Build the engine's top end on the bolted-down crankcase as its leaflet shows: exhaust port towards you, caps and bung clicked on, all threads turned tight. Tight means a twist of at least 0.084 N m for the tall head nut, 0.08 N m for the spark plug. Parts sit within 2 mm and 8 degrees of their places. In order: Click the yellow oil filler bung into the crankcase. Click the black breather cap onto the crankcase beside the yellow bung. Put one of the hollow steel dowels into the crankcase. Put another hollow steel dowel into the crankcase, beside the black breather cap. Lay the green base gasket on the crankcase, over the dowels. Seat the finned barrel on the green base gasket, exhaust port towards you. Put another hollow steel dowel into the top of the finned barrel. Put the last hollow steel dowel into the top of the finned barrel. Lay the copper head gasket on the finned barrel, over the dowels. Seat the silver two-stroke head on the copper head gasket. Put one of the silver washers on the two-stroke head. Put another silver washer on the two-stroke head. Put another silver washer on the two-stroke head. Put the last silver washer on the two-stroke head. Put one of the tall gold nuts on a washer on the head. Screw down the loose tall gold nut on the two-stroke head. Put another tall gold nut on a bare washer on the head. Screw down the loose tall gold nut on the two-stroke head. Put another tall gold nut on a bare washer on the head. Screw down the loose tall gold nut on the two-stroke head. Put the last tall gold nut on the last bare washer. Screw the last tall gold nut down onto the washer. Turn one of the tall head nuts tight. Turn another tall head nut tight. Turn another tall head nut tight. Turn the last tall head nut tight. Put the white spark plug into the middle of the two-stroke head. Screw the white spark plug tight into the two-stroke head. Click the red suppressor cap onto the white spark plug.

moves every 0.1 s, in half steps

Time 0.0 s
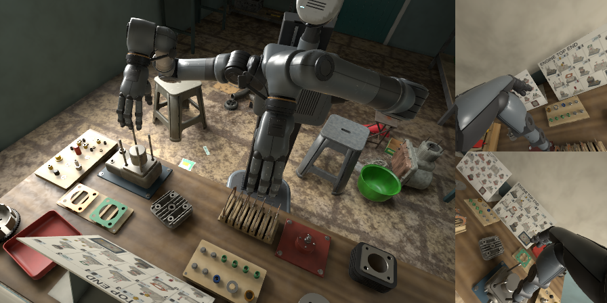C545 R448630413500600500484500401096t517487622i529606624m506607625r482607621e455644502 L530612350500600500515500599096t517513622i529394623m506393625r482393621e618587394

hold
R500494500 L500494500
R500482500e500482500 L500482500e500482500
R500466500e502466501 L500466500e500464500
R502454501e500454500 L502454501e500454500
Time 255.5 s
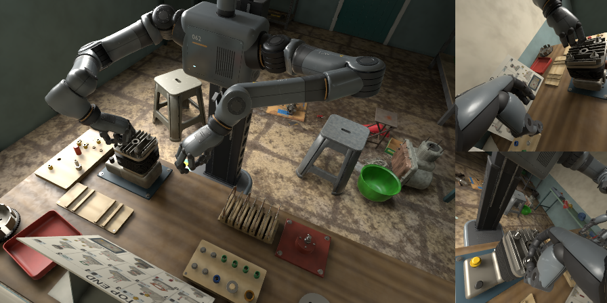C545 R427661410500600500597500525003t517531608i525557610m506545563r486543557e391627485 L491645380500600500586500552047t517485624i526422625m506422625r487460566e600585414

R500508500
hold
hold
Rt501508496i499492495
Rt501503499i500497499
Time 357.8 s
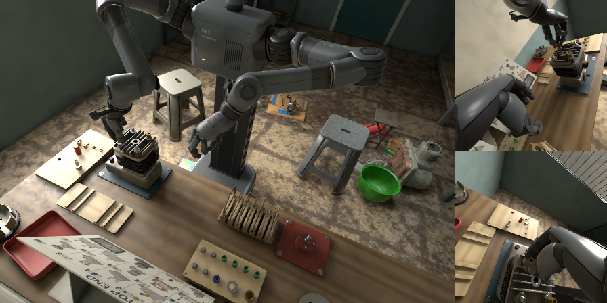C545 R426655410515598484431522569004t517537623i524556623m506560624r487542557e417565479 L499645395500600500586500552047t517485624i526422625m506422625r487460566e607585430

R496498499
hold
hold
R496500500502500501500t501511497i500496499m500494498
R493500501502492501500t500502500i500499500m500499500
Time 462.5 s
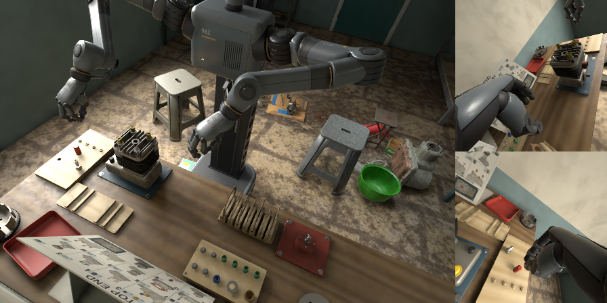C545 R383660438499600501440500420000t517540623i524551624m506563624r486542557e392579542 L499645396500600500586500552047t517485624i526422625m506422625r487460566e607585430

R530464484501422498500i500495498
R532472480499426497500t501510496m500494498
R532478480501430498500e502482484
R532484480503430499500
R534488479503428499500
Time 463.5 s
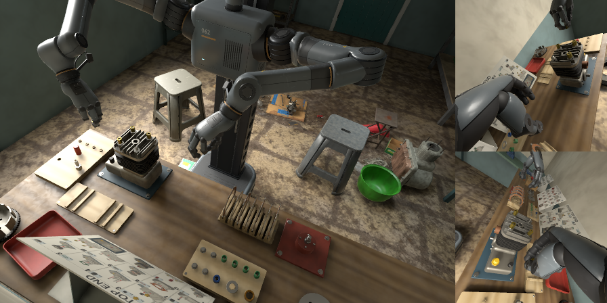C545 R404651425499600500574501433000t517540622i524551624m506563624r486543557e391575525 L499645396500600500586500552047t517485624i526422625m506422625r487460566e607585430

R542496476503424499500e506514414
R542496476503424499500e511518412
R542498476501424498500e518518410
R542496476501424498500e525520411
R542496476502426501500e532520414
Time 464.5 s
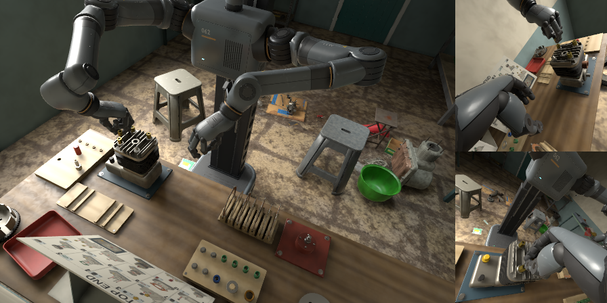C545 R427649411500600500575500566000t517540622i524551624m506563624r486543557e408585479 L499645395500600500586500552047t517485624i526422625m506422625r487460566e607585430

R542496476500426500500e565508440
R542496476500426500500e566508447
R542496476499426502500e563508454
R536498480499436502500e553504465
R528500483500448500500e545498475
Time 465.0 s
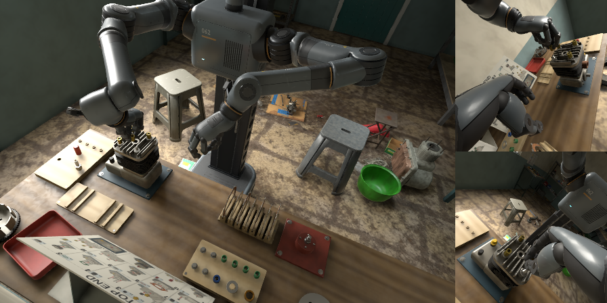C545 R438648405500600500519500598000t517540622i524551624m506563624r486543557e425587465 L499645395500600500586500552047t517485624i526422625m506422625r487460566e607585430

R514510491500468500500e528500483
R506518496499486502500t501506498i500496499m500496498e513502494
Rt500504499i500497499m500497499
R500504500t500503499i500498499
Rt501505499i500497499
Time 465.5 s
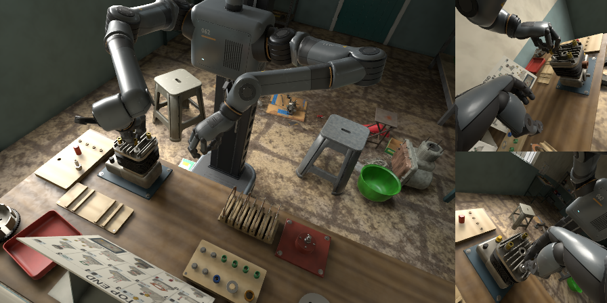C545 R439650404499600500509500600001t517539623i524551624m506563624r486543557e429587463 L499645395500600500586500552047t517485624i526422625m506422625r487460566e607585430

Rt501504499i500498499m500498499r500500501
hold
R501504498
R501508496t500504499m500497499r500499501
R503508497
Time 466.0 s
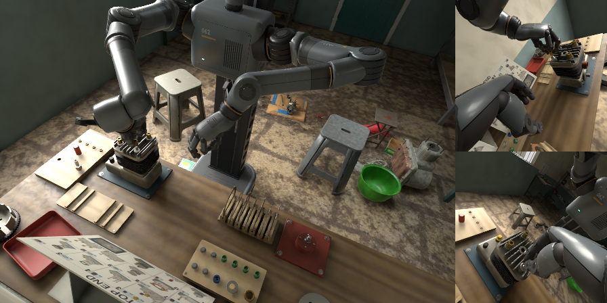C545 R439651404499600500509500600001t517539623i524551624m506563624r487542558e429588463 L499645396500600500586500552047t517485624i526422625m506422625r487460566e607585430

R503508499
R500506500
hold
hold
hold
R500504500
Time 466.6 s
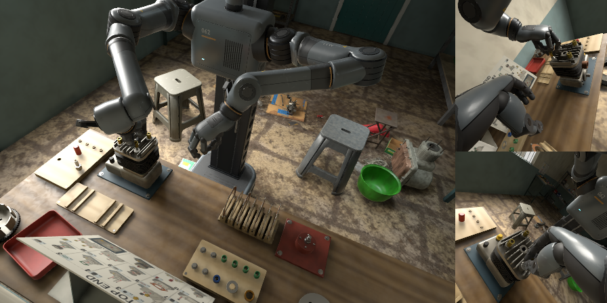C545 R440653403499600500509500600001t517539623i524551624m506563624r487542558e430589463 L499645395500600500586500552047t517485624i526422625m506422625r487460566e607585430

R500510500
R502514501
R502514501
R500508500
Rt501505498
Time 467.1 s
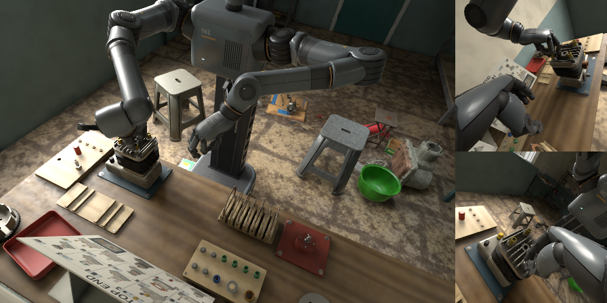C545 R439655403499600500509500600001t517539623i524551624m506562624r487542558e430590462 L499645395500600500586500552047t517485624i526422625m506422625r487460566e607585430

Rt501507498i500497499m500497499
Rt500505499i500498500m500498500
Rt500504499
Rt500501500i500499500m500499500
Rt500499500i500500499m500500499
Rt500499500i500502500m500501500
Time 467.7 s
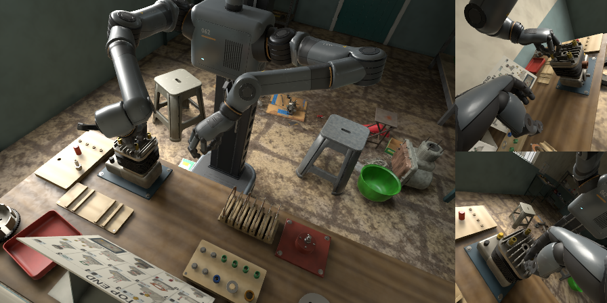C545 R439655403499600500509500600003t517538624i524551624m506563624r487542558e430590462 L499645396500600500586500552047t517485624i526422625m506422625r487460566e607585430

Rt500498500i500503500m500502500
Rt500497500i500504500m500503500
Rt500493500i501509500m500506500r500500501
Rt500492500i501514500m500506500r500499505
Ri502516500m500503500r500499505
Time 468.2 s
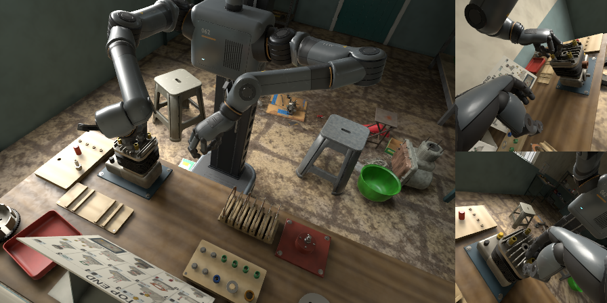C545 R440656403499600500509500600016t517532624i525559624m506569624r487541560e430590462 L499645395500600500586500552047t517485624i526422625m506422625r487460566e607585430

Ri501509500m500499500r500499505
Ri500502501m500497500r500500504
Rt500499500i500498501m500496500r500500503
Rr500500502
R501500503496494500500
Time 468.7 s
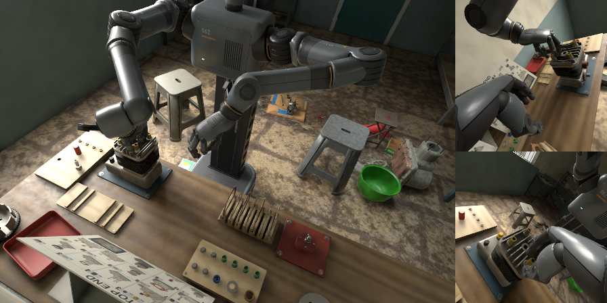C545 R440656403499600500508500600021t517528624i525566625m506566624r487540566e430590462 L499645395500600500586500552047t517485624i526422625m506422625r487460566e607585430

R501500503492486499500i500499500
R500498504487478499500
R502498505484474498500
R502498505482472497500e467474523
R500498504482472497500
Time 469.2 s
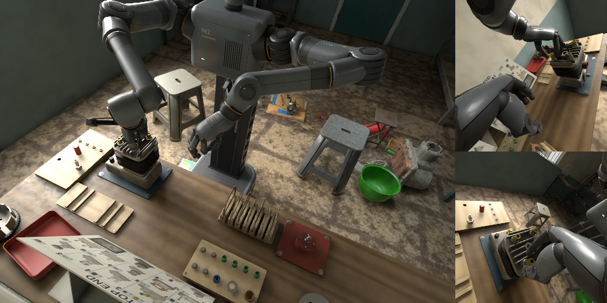C545 R440655404502599485486515598021t517528624i525566625m506565624r487540566e423586467 L499645395500600500586500552047t517485624i526422625m506422625r487460566e607585430

R501500503484478496500
R501500503491484496500
R500500500494492498500
R500500500
R500500500500500500500
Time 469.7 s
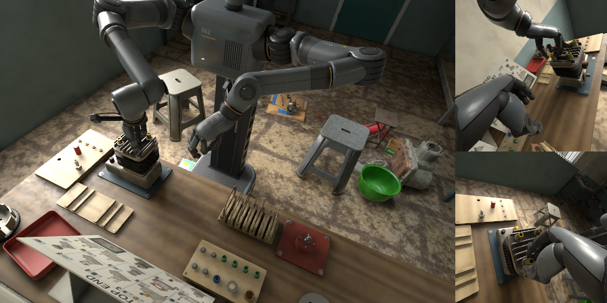C545 R441655404506598479477522595021t517528624i525565625m506565624r487540566e418583471 L499645395500600500586500552047t517485624i526422625m506422625r487460566e607585430

hold
Rt500502500i500497500m500498500
R498498499t500505500i500495500m500495500
R498496499i500495500
Rt500505500i499495500m500495500
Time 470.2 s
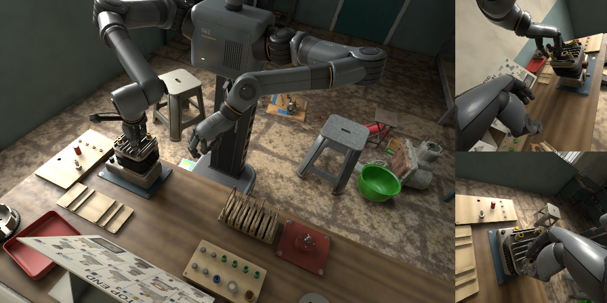C545 R440655404506598479477522595012t517532624i525561625m506561624r487540566e418583470 L499645395500600500586500552047t517485624i526422625m506422625r487460566e607585430

R500498500500508500500t500504500i499495500m500495500
R502500501500548500500t500504500i499494500m500498500e503500497
R504500501500592500500t500501500i500497500
R504500501500610500500t501507498i500496498m500496498r500500499e488502508
R504502500500616500500t501514495i500494497m500492496r500500497
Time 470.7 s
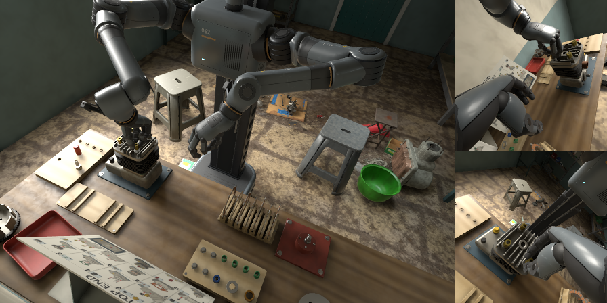C545 R440655404491598481542521588006t517536623i524557625m506560625r487540566e417584471 L498645396500600500586500552047t517485624i526422625m506422625r487460566e607585430

R504500500500618500500t502519493i499492496m500489495e471492525
R503500497500616500500t502517493r500500497e469478535
R503500497498616499500r500500497
R503500497498618499500t501516494m500489495e464470548
R502498494498618499500r500500497
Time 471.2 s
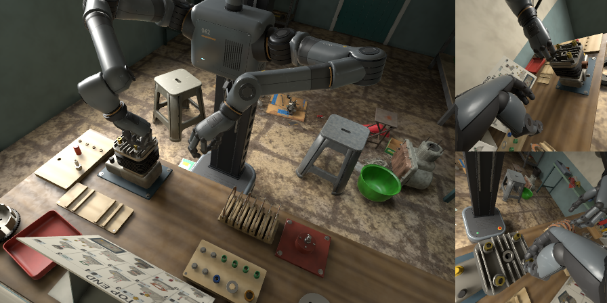C545 R441655404479598499598521502004t518537623i524556624m506559625r487541561e409579481 L499645396500600500586500552047t517485624i526422625m506422625r487460566e607585430

R500498494500616500500r500500497e482452545
R500500494499614502500
R500500494499612502500r500501498e516426530
R498498495497606501500
R500500496500600500500e568408501
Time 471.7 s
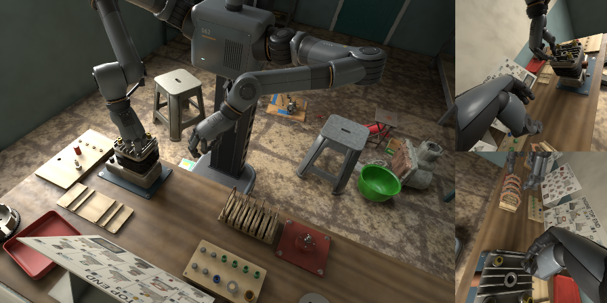C545 R442655404487598516559520422005t518536623i524556624m506559624r487541558e410562489 L499645396500600500586500552047t517485624i526422625m506422625r487460566e607585430

R500500496500594500500r500501499
R499500497499582502500
R499500497499574502500e626436475
R496498499500574500500e600460482
R496498499500570500500t501515494i500495498m500491496r500501499e551484490
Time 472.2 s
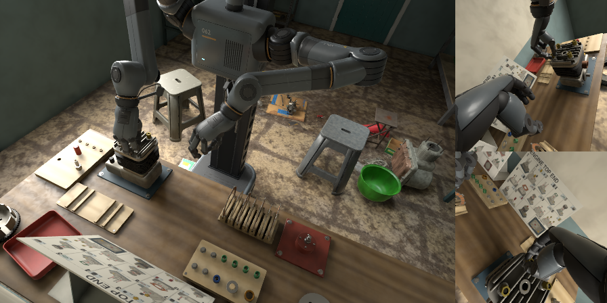C545 R443654403503598520488520403004t517536623i524555624m506559624r487542557e438542485 L499645395500600500586500552047t517485624i526422625m506422625r487460566e607585430

R496500499500568500500t501517493i500494498m500490495e526494493
R496500499500570500500e514502493
R498500499500584500500e485514490
R498500499500602500500t501517494e457532485
R498500499500614500500e442550477
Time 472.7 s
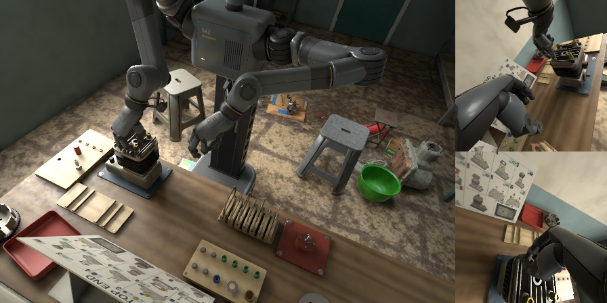C545 R442655403517598512424521439004t517536623i524555624m506559624r486543556e438545482 L499645395500600500586500552047t517485624i526422625m506422625r487460566e607585430

R497498501500618500500e456556470
R497498501501616498500
R499498504501616498500
R500498504500616500500
R502498505500614500500e527530465
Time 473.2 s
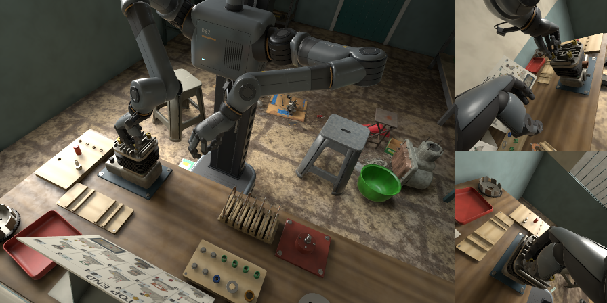C545 R441655403518598488416522550004t516536623i524555624m506559624r486543556e436556473 L499645395500600500586500552047t517485624i526422625m506422625r487460566e607585430

R503498503501576498500
R504498501501530498500
hold
Rt502515495i500496499
Rt502513495m500491496
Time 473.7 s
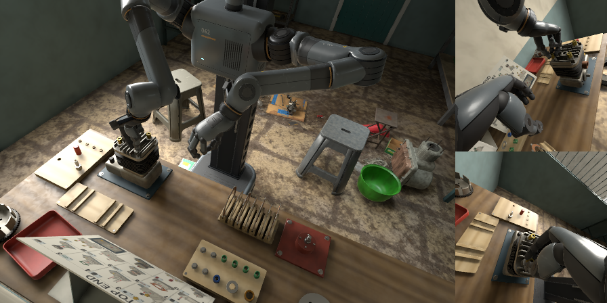C545 R441655403515598485431521569004t517537623i524556624m506560624r486543556e438559470 L498645395500600500586500552047t517485624i526422625m506422625r487460566e607585430

R501500503501500498500t501506498i500498499m500496498
R497502503501498498500t500499500i500500499m500501500
R495502502500462500500i500501500
R497500501500416500500t500499500i500502500m500502500e486474525
R500500500501390498500t500499500i500503500m500503500
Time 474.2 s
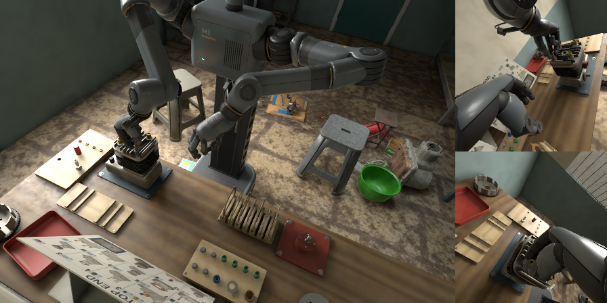C545 R441655403519598490413521545008t517534623i524557624m506561624r486543556e437557472 L499645395500600500586500552047t517485624i526422625m506422625r487460566e607585430

R500500500501382498500t499496500i500505500m500505500e470472538
R502500501501382498500t499495499i501507500r500499504
R504500501501384498500t499495500i501506501r500499505
R504500501499382497500r500499505e426506546
R504502501499382497500t500499500r500499505
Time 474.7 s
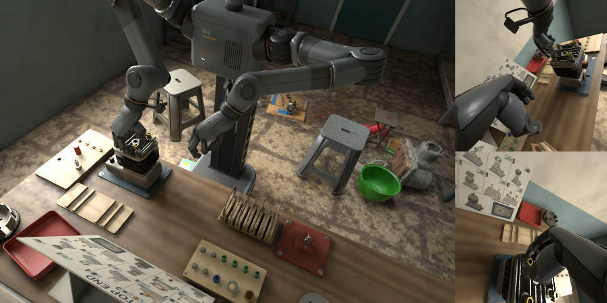C545 R441655403516598515428521434021t516527623i525565625m506566624r487542561e424553483 L499645395500600500586500552047t517485624i526422625m506422625r487460566e607585430

R504502501499384497500i500501500r500499505e427530544
R504502501501386498500r500499504
R502500501501394498500r500499503
R502498501499404497500
R502500501499410497500
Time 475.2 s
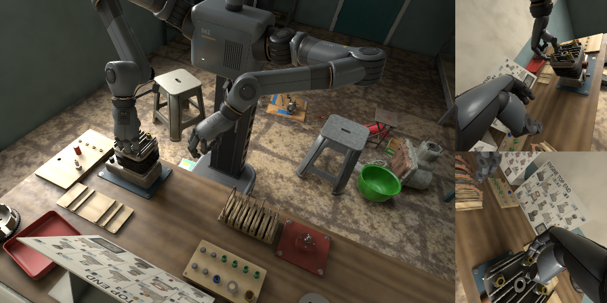C545 R441655404496598521516521404021t516528623i525565624m506566624r487540567e409561492 L499645396500600500586500552047t517485624i526422625m506422625r487460566e607585430

R501500503499410497500
R499500502501410498500
R499500502500408500500
R501500503500400500500
R500500504503394499500e503552467
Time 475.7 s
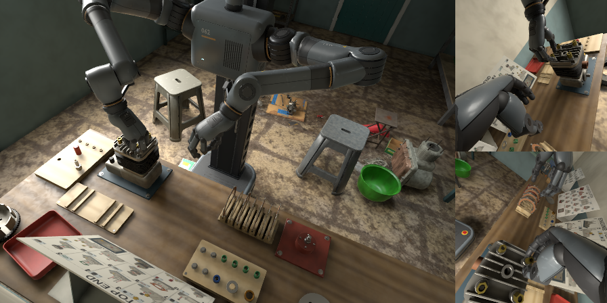C545 R440655404483598511580521443021t516528623i525565624m506566624r487540567e402576490 L499645396500600500586500552047t517485624i526422625m506422625r487460566e607585430

R499500504503388499500
R499500502501382498500e524544451
R499502504502382501500
R497500503502384501500e540526449
R497500501502384501500
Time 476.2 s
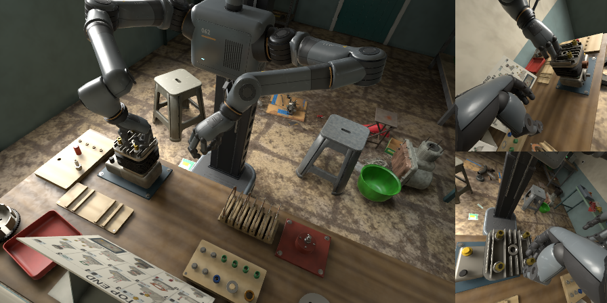C545 R440656405482598490587520544021t516528623i525565624m506566624r487540567e409586478 L499645395500600500586500552047t517485624i526422625m506422625r487460566e607585430

R498498499502382501500e544508459
R497500501501382503500
R496500500501382503500
R496500499501382503500e519500486
R496498499499400502500
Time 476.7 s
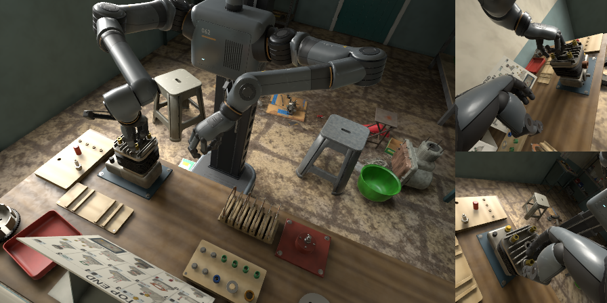C545 R440656404502598479500521598021t516528623i525565624m506566624r487540567e416588471 L499645395500600500586500552047t517485624i526422625m506422625r487460566e607585430

R498498499499446502500
hold
hold
R501500496499500504500i500499500m500499500
R504500495t500504500i500496500m500495500
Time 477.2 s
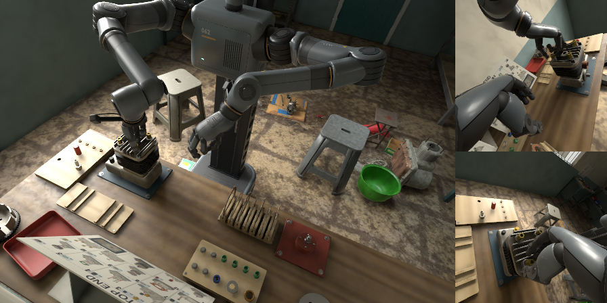C545 R440656404505598480476521595021t516528623i525565624m506565624r487540567e417588471 L499645395500600500586500552047t517485624i526422625m506422625r487460566e607585430

hold
R500500500500508500500i500495500m500495500
R499500502498548499500t500503500i500495500m500495500e500496500
R502500501498592499500i500495500m500499500
R502500501498612499500t500503501i500495500m500501500e486502509
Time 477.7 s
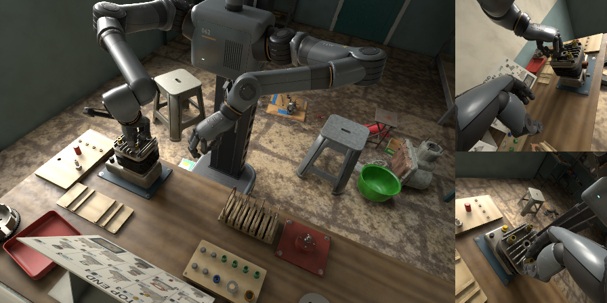C545 R440656404498598478510522597010t517533623i525559625m506561625r487540567e417588471 L499645396500600500586500552047t517485624i526422625m506422625r487460566e607585430

R503500499500618500500t500503501i500499500
R503500499500618500500t500504500e470494527
R504500500498618499500t500506500i500501500
R505500498498616499500t500506500e461480545
R503500497498616499500t500503499i500497499m500497499
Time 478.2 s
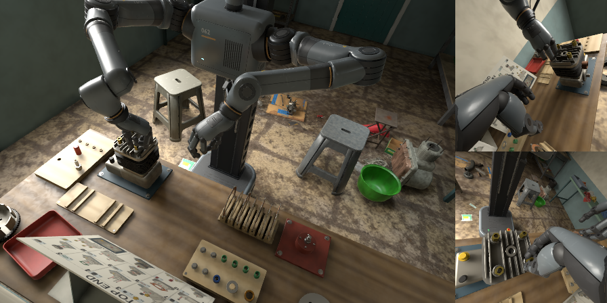C545 R440655404478598495595522523007t517537625i525558625m506563625r487540567e408586479 L498645396500600500586500551047t517485624i526422625m506422625r487460566e607585430

R504500495498616499500t501510496i499493498m500494498r500500498e467464551
R502500494498616499500t502517493i499489496m500490496r500500497
R500500494496610499500t502519492
R500500494496604500500t502520492i499489496m500490496r500500497e495450535
R499500493498598499500m500491496r500500497e511438522
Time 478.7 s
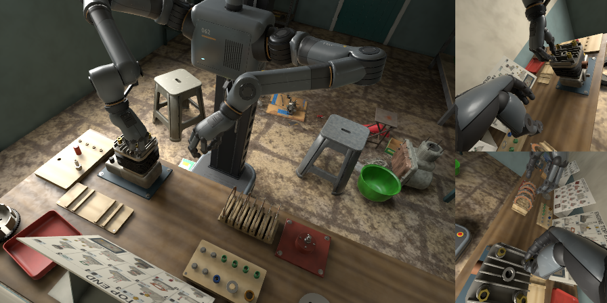C545 R441655404484598514568521430004t516537623i524556624m506560625r487540563e403575490 L499645396500600500586500552047t517485624i526422625m506422625r487460566e607585430

R499500493498592499500e526432510
R497500492497588501500r500500497
R496498494499588502500
R496498494500588500500e519476495
R496500494500594500500t503520492r500501497e506500491
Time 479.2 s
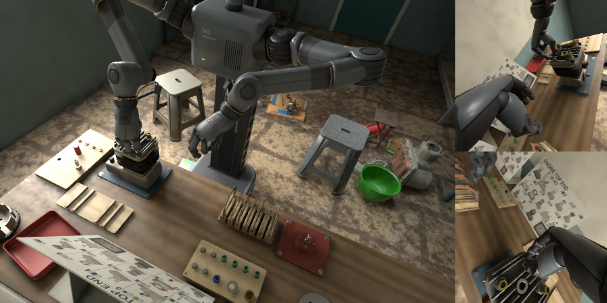C545 R442655404501598521494521402004t516537624i524555624m506560624r487540559e409561491 L499645396500600500586500552047t517485624i526422625m506422625r487460566e607585430

R493498495497606501500
R493498495497616501500
R493498497499618502500e542490459
R493498497499618502500r500502499e551492453
R492498499499618502500e551500453
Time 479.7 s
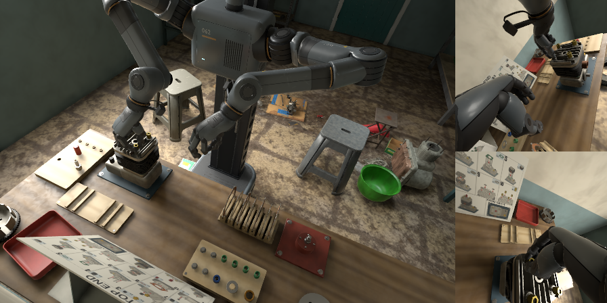C545 R442656403519598507411520459004t516537624i524555624m506559624r486542557e417560483 L499645396500600500586500552047t517485624i526422625m506422625r487460566e607585430

R494498500500618500500e548508455
R493498501500616500500
R495498502500618500500e547512458
R495498502500618500500t504521492i499492497m500493497
R497498503502596501500
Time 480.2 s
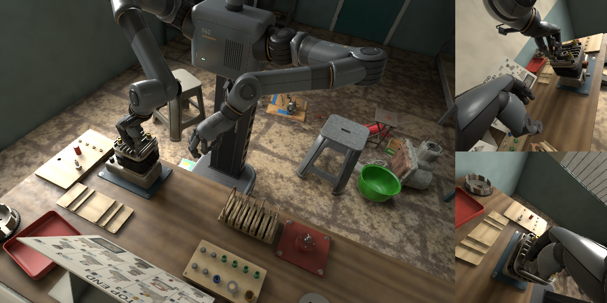C545 R441656403516598486423522560004t516537624i524555624m506560625r486543556e429563472 L499645395500600500586500552047t517485624i526422625m506422625r487460566e607585430

R497498501502550501500e514512486
hold
hold
hold
R495500502t502512496i500495498m500495498
R495502502501492498500t500501500i500499500m500499500
